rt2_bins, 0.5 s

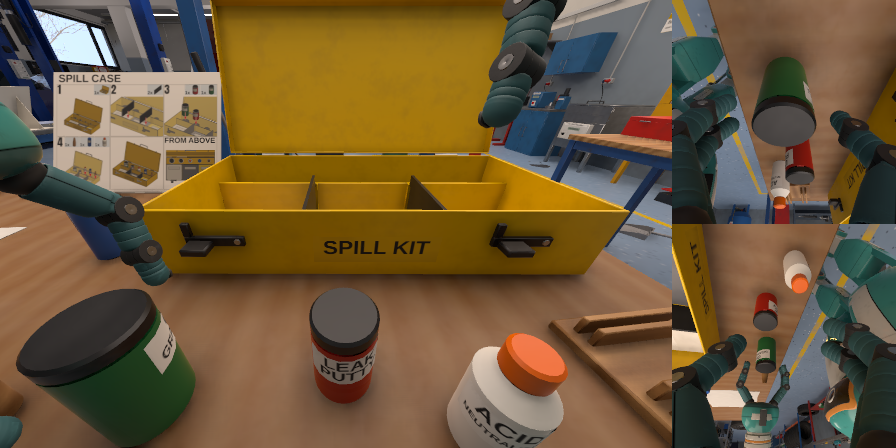R 298 -107 1066, -12 33 -94, -96 -28 3, 69, tips 0 -44 145, 12 43 147, -12 43 147. L 286 153 944, -2 -26 -97, 100 -9 0, 85, tips 0 52 145, 12 -50 146, -12 -50 146. Base. Head 0 30. Camera 199 0 1066, 87 0 -50, 0 -100 0

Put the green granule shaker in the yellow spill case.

0 106 128 124 134 122 172 115 128 128 128 128 128 128 128 128 128 129 125 122 128 128 128 84 128 128 128 128 128 128 128 128 128 128 128 128 128 128
